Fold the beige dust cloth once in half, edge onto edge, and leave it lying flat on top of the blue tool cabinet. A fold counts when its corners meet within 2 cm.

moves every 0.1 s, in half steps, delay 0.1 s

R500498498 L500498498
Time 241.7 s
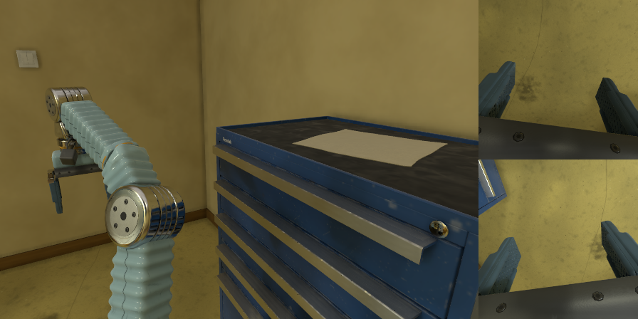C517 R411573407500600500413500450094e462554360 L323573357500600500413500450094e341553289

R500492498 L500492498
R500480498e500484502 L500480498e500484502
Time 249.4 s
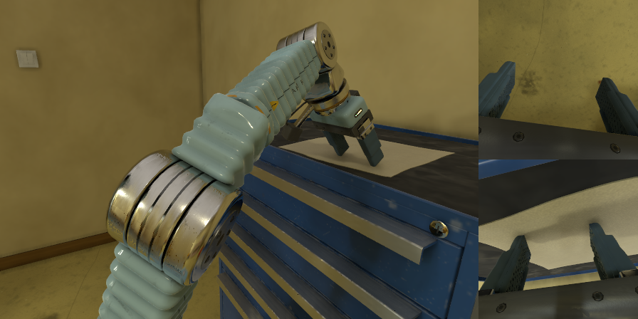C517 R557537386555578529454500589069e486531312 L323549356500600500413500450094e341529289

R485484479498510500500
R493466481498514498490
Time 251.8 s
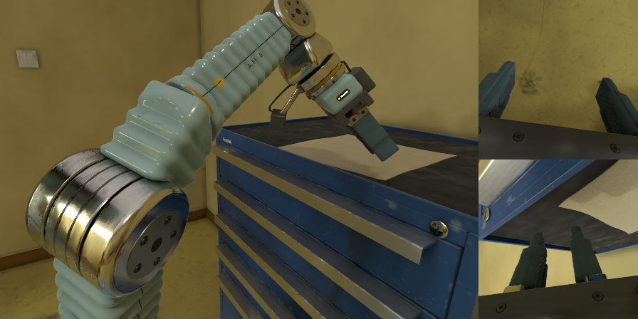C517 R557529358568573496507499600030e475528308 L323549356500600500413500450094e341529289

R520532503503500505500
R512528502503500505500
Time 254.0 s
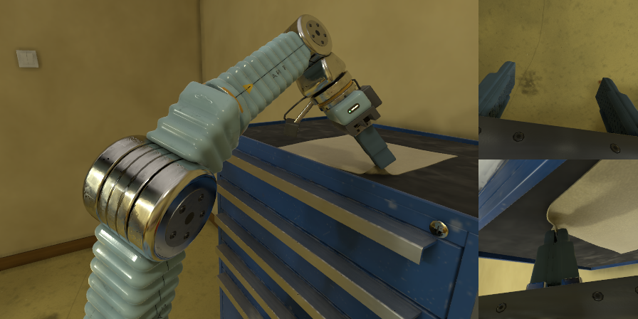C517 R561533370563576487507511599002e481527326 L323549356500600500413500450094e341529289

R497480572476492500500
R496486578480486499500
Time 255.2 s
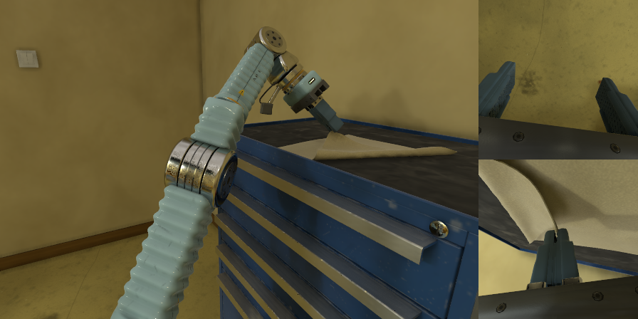C517 R553529414570570488473541587001e484537365 L323549357500600500413500450094e341529289

R464492523496478497500
R463492519496480499500
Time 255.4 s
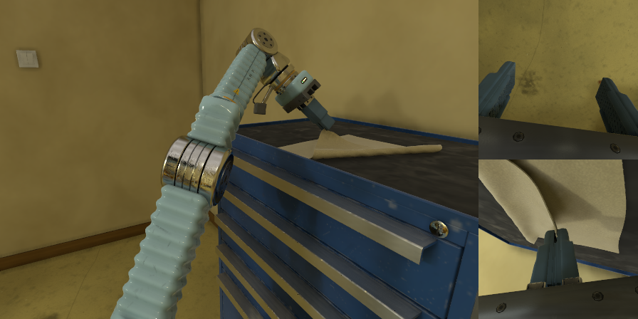C517 R550528417572569492467543584001e483535362 L323549357500600500413500450094e341529289

R461492514498480500500
R460494512498480500500
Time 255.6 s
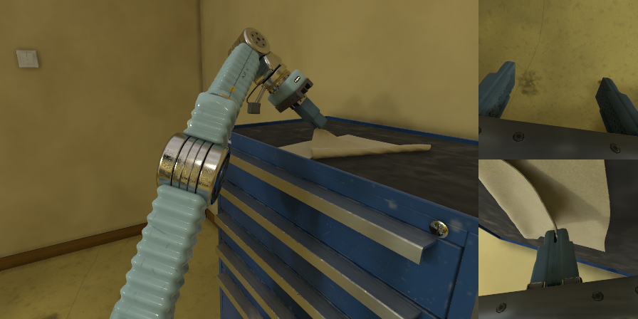C517 R546528419572569497462544581001e482534360 L323549356500600500413500450094e341529289

R461494506498480498500
R459494502500482500500
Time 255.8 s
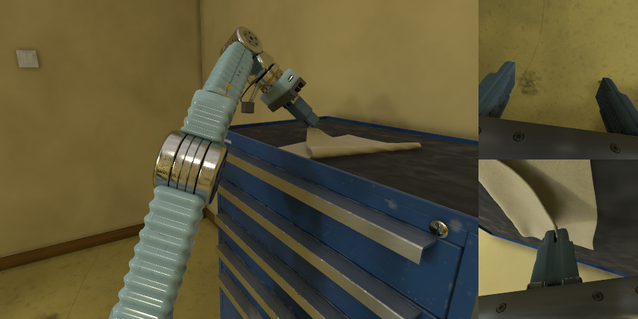C517 R542527421573569501456545578001e482532356 L323549357500600500413500450094e341529289

R458494500500482500500
R458496498500482500500
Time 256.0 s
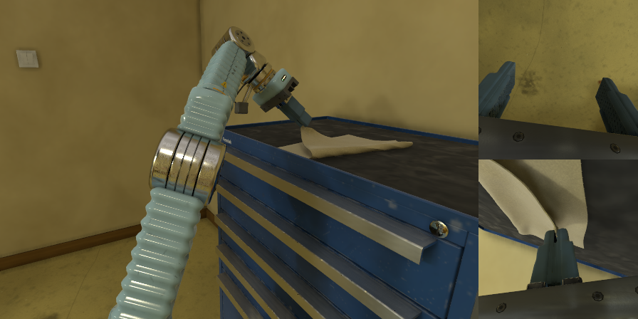C517 R538527421573568506452545575001e482531352 L323549357500600500413500450094e341529289

R458496496500484500500
R459496492502484502500
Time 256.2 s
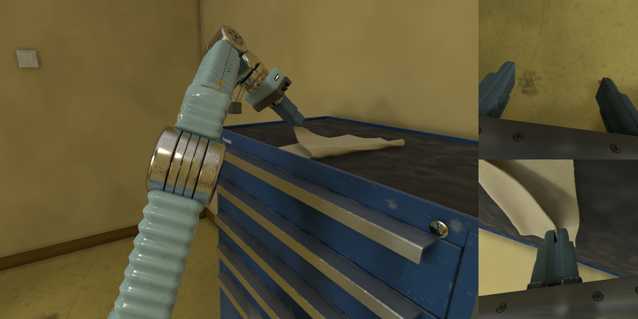C517 R534527421573568510447546572001e482530347 L323549357500600500413500450094e341529289

R461496490500484502500
R467496489500486500500 L500498498
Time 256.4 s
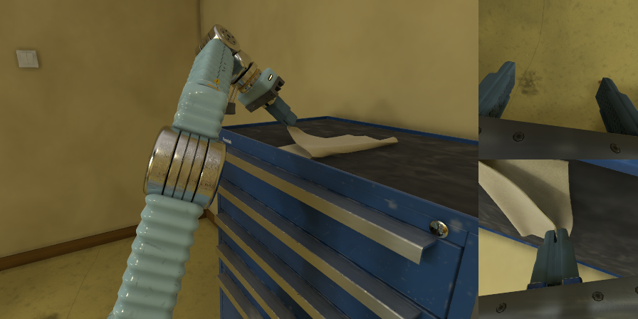C517 R530527420572568514443545569001e482529344 L323549357500600500413500450094e341529289

R471498490500488500500
R483498493
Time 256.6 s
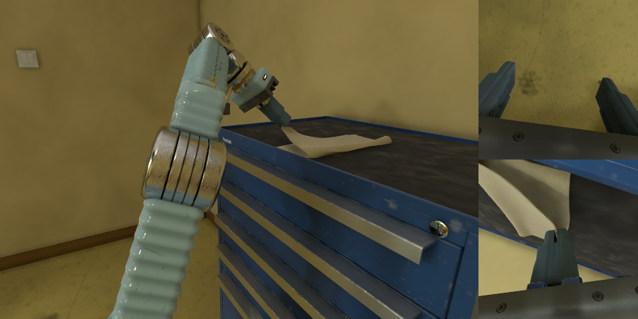C517 R526527420571568518440546566001e482529341 L323549357500600500413500450094e341529289

R493496495500496502500
hold
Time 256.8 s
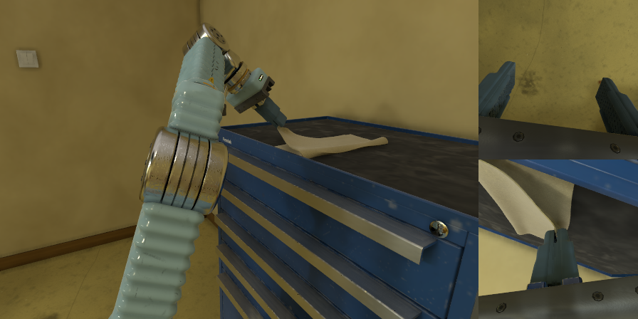C517 R525527419571568519439545565001e482529340 L323549357500600500413500450094e341529289

R500498498
hold
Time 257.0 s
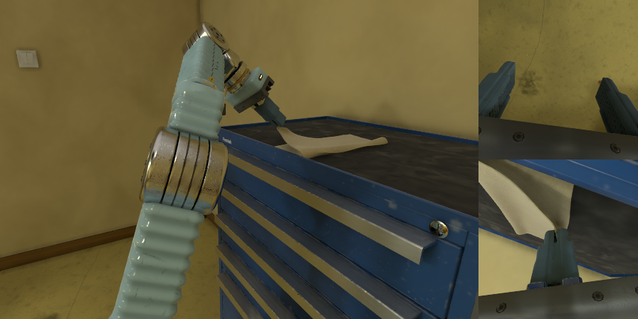C517 R525527419570569519438545564001e483529340 L323549357500600500413500450094e341529289

R496498497
R491496495500498500500
R489496492500496500500
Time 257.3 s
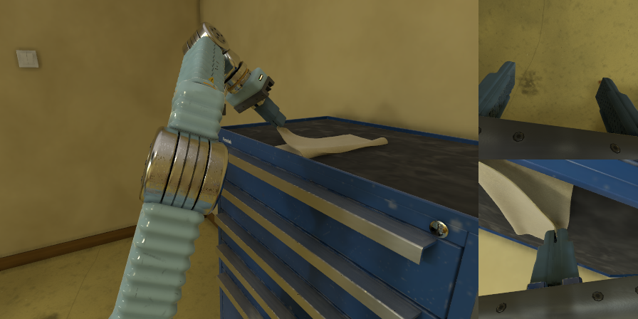C517 R524527419570569519438545564001e483529339 L323549357500600500413500450094e341529289

R493496495
hold
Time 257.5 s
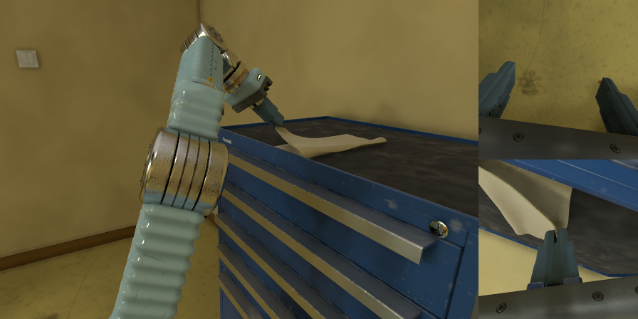C517 R523527419570569520437545563001e483528338 L323549357500600500413500450094e341529289

hold
hold
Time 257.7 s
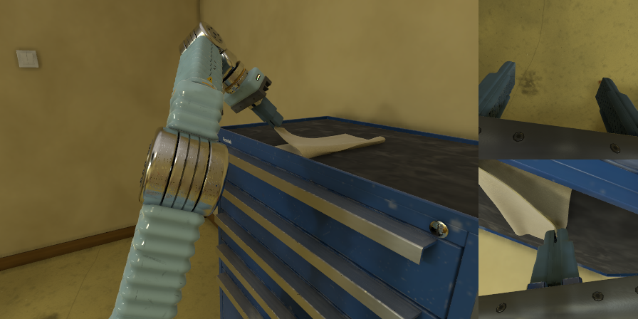C517 R523527419570569520437545563001e483528339 L323549357500600500413500450094e341529289

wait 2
R495510495498492498500
R491522493497486495500
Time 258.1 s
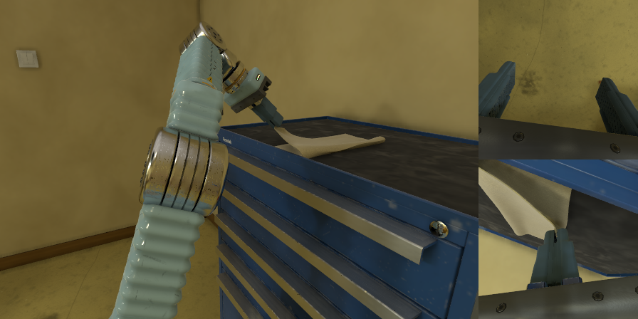C517 R523527419570569521437545563001e483528337 L323549357500600500413500450094e341529289

R489526492497484495500
R491526495498486498500
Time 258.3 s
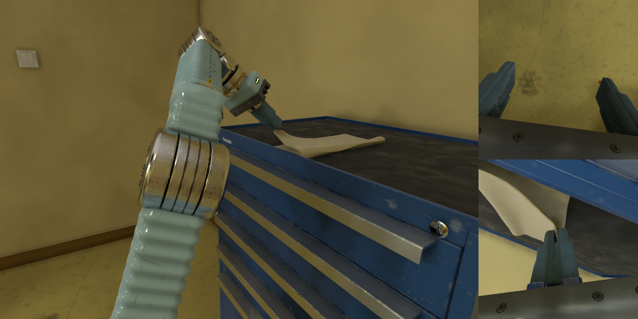C517 R522530418570567524434548559001e484528333 L323549357500600500413500450094e341529289

R493522495498488498500
R495518495498490498513
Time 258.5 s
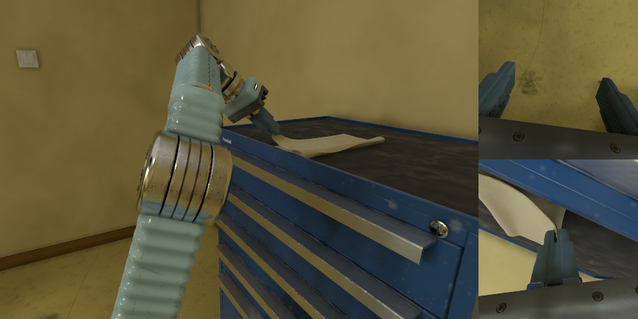C517 R521533418569567526432549555001e484528330 L323549357500600500413500450094e341529289

R496508497
hold
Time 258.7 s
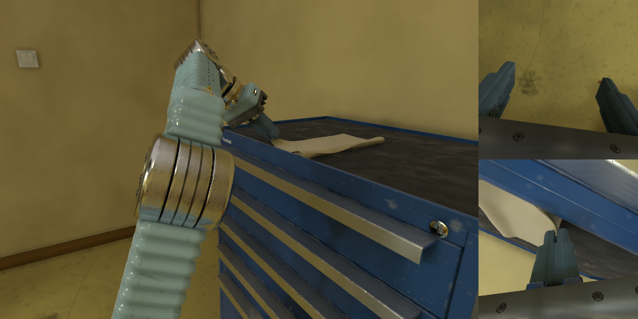C517 R521535418569566528431550553014e485528328 L323549357500600500413500450094e341529289

hold
R500496500500500500503
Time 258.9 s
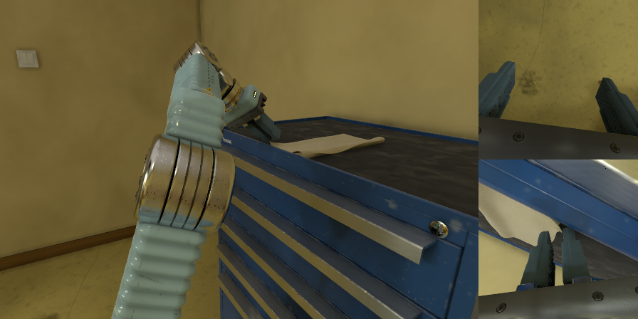C517 R521535418569566528431550553014e485528328 L323549357500600500413500450094e341529289

R498496502
R493498503
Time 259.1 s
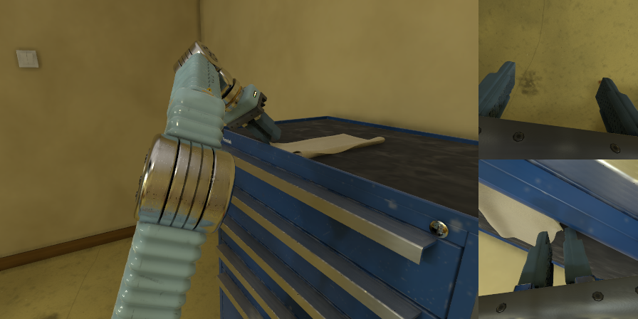C517 R521535418569566528431550552017e485528329 L323549357500600500413500450094e341529289

R489498508
R484494514
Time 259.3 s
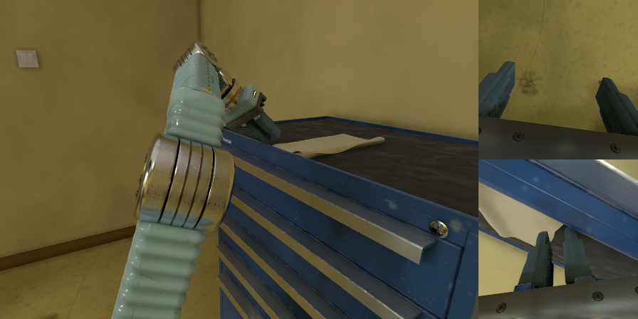C517 R520535418569566528431550552017e485528329 L323549357500600500413500450094e341529289

R479480519510498503500
R473462516517496507539
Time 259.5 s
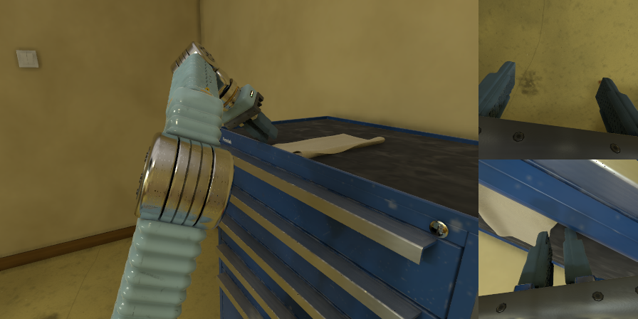C517 R518535420569566528431549553017e484528331 L323549357500600500413500450094e341529289

R463442504525494510500
R455432489525494510540
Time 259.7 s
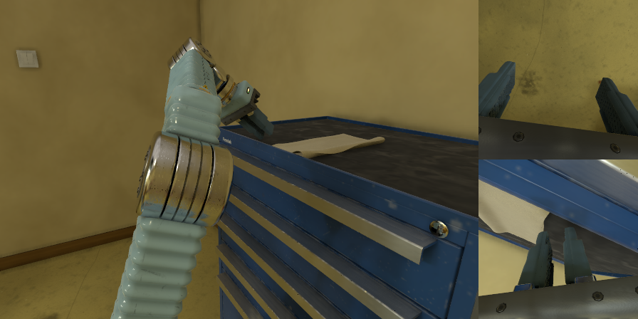C517 R515530422567566534429544555030e484528331 L323549357500600500413500450094e341529289

R448428470525494510540
R442430459523496510540
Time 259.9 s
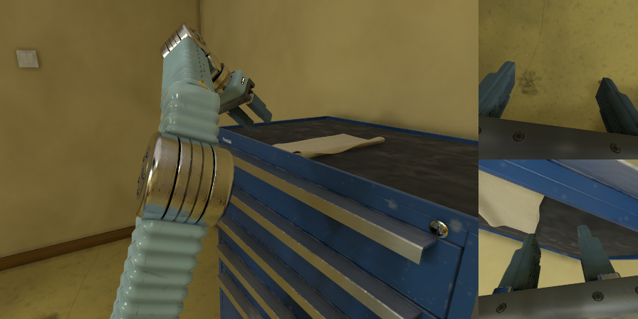C517 R510524421563565541426536557059e484528329 L323549357500600500413500450094e341529289

R442440453521496509528
R450456456515498506500
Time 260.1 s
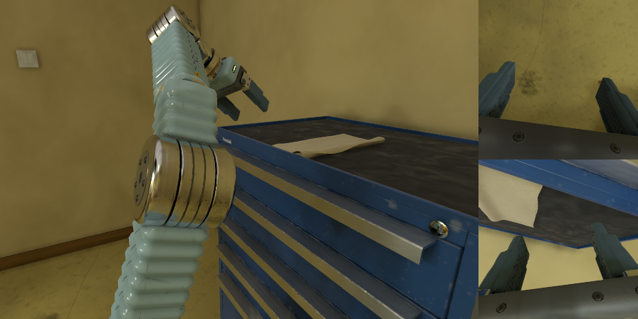C517 R504517416561564547424529558088e484528327 L323549356500600500413500450094e341529289

R470476471510498503500
hold
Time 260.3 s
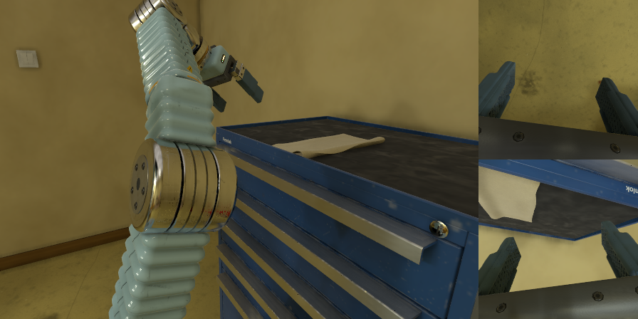C517 R500513412559563551423524559094e485528325 L323549356500600500413500450094e341529289

R500498498
hold
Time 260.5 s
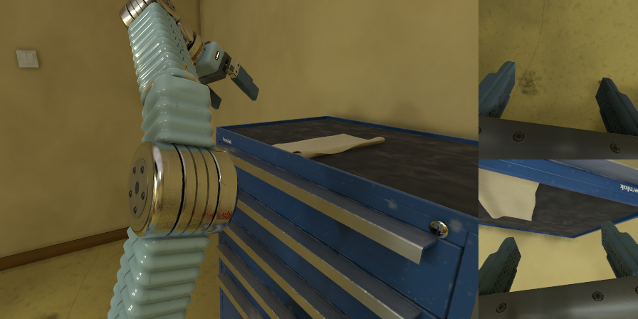C517 R499513412558562552423524559094e485529324 L323549357500600500413500450094e341529289

hold
hold
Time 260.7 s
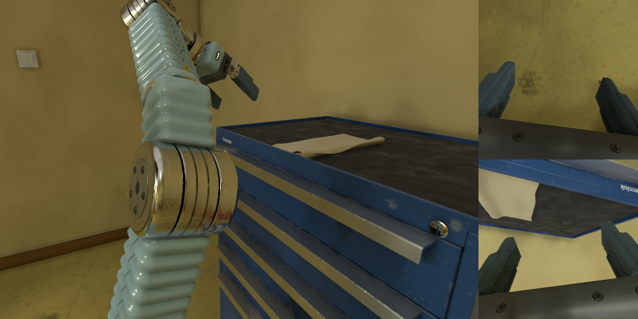C517 R499513412558562552423524559094e485529324 L323549357500600500413500450094e341529289

hold
hold
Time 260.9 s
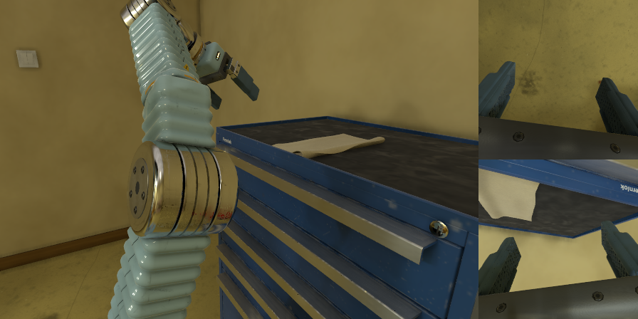C517 R499513412558562552423524559094e485529324 L323549357500600500413500450094e341529289

hold
hold
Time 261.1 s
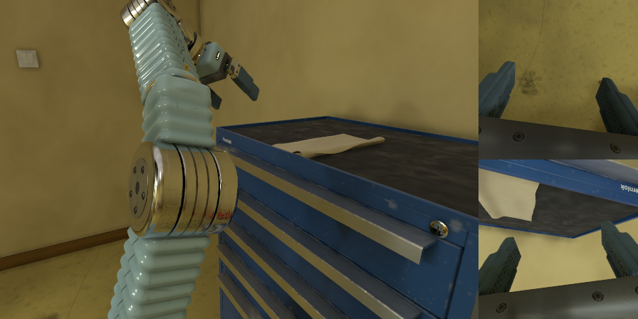C517 R499513412558562552423524559094e485529324 L323549357500600500413500450094e341529289

hold
hold
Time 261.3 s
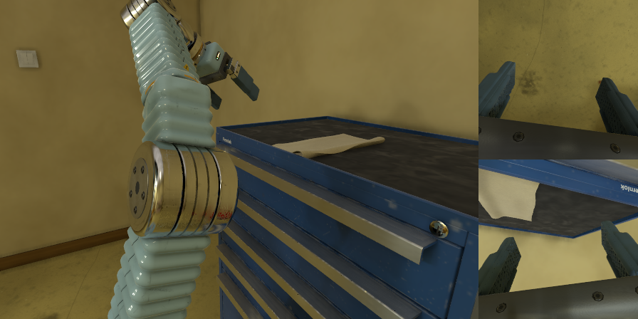C517 R499513412558562552423524559094e485529324 L323549357500600500413500450094e341529289

done
